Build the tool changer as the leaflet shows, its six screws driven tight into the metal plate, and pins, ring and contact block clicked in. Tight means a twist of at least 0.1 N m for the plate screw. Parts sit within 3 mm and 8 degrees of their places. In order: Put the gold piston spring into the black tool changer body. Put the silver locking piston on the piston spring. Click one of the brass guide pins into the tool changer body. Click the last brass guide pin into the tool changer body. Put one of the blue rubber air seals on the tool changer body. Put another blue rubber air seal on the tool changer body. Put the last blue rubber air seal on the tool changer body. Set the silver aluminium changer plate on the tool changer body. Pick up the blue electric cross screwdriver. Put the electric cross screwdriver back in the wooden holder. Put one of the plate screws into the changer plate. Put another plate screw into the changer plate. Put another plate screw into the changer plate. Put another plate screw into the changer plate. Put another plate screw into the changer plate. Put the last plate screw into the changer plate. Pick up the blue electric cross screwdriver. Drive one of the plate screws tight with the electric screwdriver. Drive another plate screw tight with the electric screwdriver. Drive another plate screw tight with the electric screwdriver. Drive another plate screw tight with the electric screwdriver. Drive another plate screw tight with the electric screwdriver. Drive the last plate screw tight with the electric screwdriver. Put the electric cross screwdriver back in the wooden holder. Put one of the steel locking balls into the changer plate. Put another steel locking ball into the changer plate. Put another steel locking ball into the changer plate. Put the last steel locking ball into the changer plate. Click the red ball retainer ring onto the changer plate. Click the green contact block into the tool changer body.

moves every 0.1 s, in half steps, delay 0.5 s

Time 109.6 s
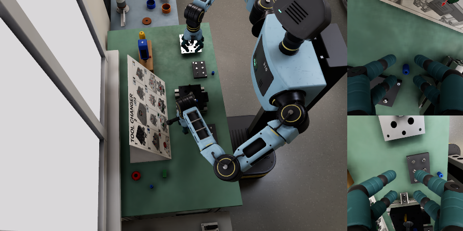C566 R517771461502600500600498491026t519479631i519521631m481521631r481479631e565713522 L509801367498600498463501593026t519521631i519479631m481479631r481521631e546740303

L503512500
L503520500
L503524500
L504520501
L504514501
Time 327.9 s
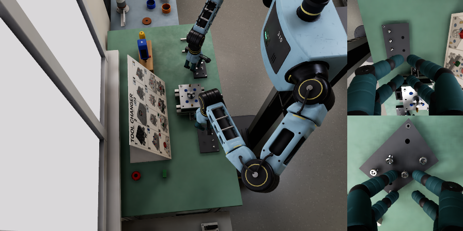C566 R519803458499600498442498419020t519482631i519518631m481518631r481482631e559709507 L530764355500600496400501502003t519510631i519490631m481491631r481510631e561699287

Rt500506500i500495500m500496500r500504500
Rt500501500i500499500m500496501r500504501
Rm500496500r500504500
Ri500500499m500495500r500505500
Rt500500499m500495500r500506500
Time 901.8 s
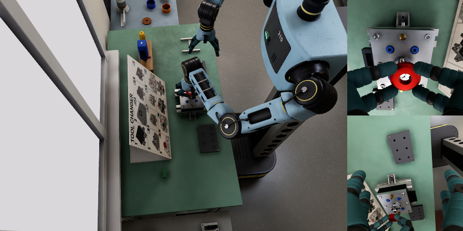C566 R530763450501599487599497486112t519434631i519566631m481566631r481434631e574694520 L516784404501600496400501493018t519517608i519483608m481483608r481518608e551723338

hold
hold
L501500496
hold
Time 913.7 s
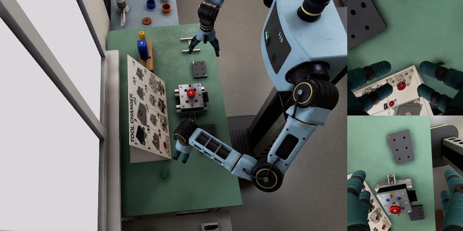C566 R530763450501599487599497486112t519434631i519566631m481566631r481434631e574694520 L507780331505600499464500407034t519525610i519475609m481475610r481525609e571717293

L481508468499484502500
L488506479499488502500
hold
hold
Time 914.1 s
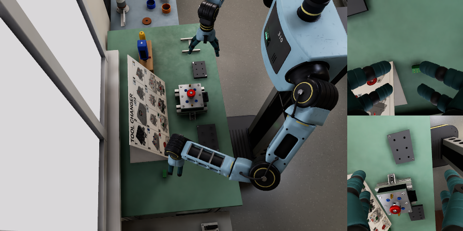C566 R530763450501599487599497486112t519434631i519566631m481566631r481434631e574694520 L498784320504600500486501401034t519525610i519475609m481475610r481525609e569717295

hold
hold
hold
hold
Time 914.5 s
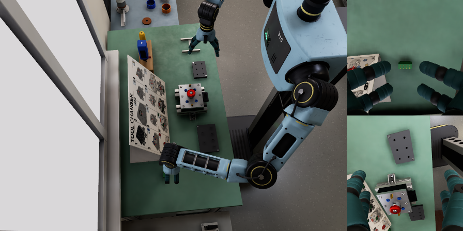C566 R530763450501599487599497486112t519434631i519566631m481566631r481434631e574694520 L494786314504600501497501400034t519525610i519475609m481475610r481525609e567716296

L502498501
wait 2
Lt500502503i500498503m500498503r500502503
Lt500511512i500489512m500489512r500511512
Lt500524519i500475520m500474520r500525520
Lt500532518i500466519m500465519r500535519
Lt500530510i500470511m500470511r500530511
Lt500518503i500483504m500483504r500517504
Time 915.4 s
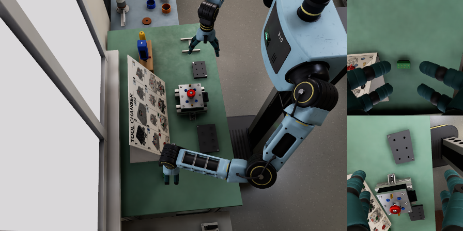C566 R530763450501599487599497486112t519434631i519566631m481566631r481434631e574694520 L494786314504600500497501400035t519525610i519475610m481475610r481525610e567716296

Lt500508500i500490500m500491500r500509500
hold
hold
L502502501t500488500i500512500m500511500r500488500
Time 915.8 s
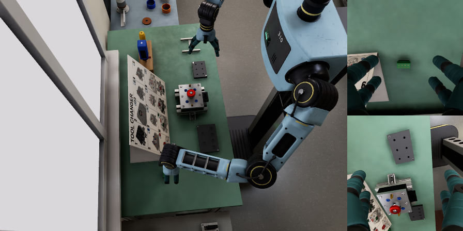C566 R530763450501599487599497486112t519434631i519566631m481566631r481434631e574694520 L494786314504600501497501400098t519558631i519444631m481443631r481557631e567716296

L500506500
L497512500t500489500m500511500
L494520498t500490499i500510499m500510499r500490499
L493526500t500489500i500511500m500510500r500489500
L491530498t500489500i500512500m500510500r500489500
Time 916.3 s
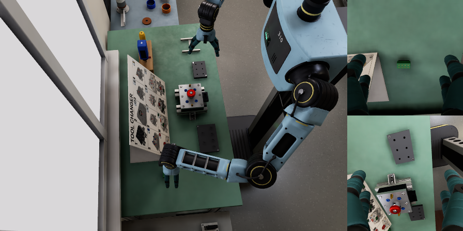C566 R530763450501599487599497486112t519434631i519566631m481566631r481434631e574694520 L494786314504600501497501400112t518566631i519434631m481434631r481566631e567717296

L493530500t500488500i500512500m500511500r500488500
L492530497t500489500i500512500m500510500r500488500
L494530498t500489500i500512500m500511500r500488500
L494530501t500495500i500506500m500511500r500494500
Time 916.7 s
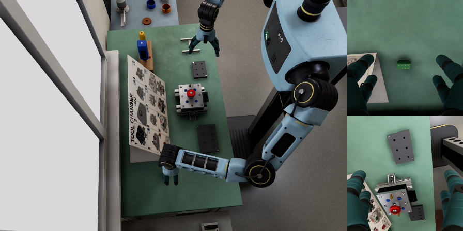C566 R530763450501599487599497486112t519434631i519566631m481566631r481434631e574694520 L493789314504600501497501400085t519550631i519449631m481449632r481551631e565717298

L495530504t500495500i500505500m500504500r500495500
L495526506i500504500m500505500r500496500
L496522505t500497499i500504499m500504499r500496499
L499518504t500493499i500511498m500511498r500489498
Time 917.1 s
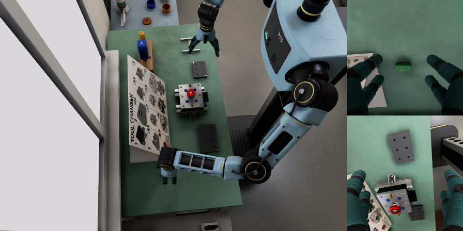C566 R530763450501599487599497486112t519434631i519566631m481566631r481434631e574694520 L491794314504600501497501400057t519536631i519462631m481460632r481537631e563718301

L500512503t500499500i500501500m500502500r500499500
L503508502t500501500
hold
Lt500502500m500498500
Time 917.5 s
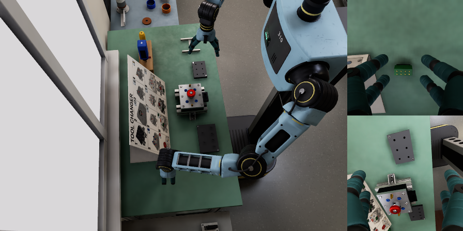C566 R530763450501599487599497486112t519434631i519566631m481566631r481434631e574694520 L490799315504600501497501400045t519530631i519469631m481468632r481531631e561719305

hold
hold
L500500500
L500504500
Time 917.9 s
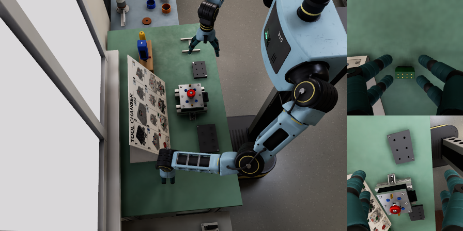C566 R530763450501599487599497486112t519434631i519566631m481566631r481434631e574694520 L490802315504600501497501400040t519528631i519472631m481472631r481528631e560720306

L500506500
L501510498
L500512500
L502514501
L502514501
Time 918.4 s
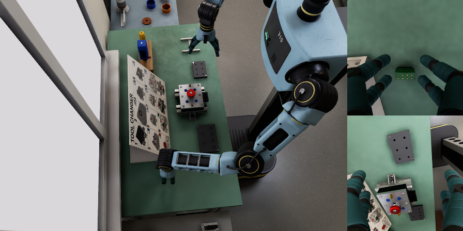C566 R530763450501599487599497486112t519434631i519566631m481566631r481434631e574694520 L490802315504600501497501400043t519529631i519471631m481470631r481529631e560720306

L501510498
L501508498
L501506498
hold
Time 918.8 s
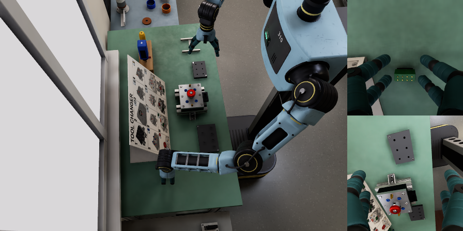C566 R530763450501599487599497486112t519434631i519566631m481566631r481434631e574694520 L490804315504600501497501400043t519529631i519471631m481470631r481529631e559720308

hold
hold
hold
L503498502
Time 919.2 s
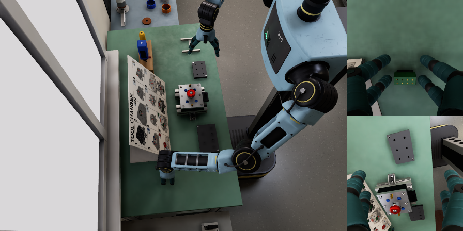C566 R530763450501599487599497486112t519434631i519566631m481566631r481434631e574694520 L489806315504600501497501400043t519529631i519471631m481470631r481529631e558720309

hold
L504498501
hold
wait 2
Lt500495500i500505500m500505500r500495500
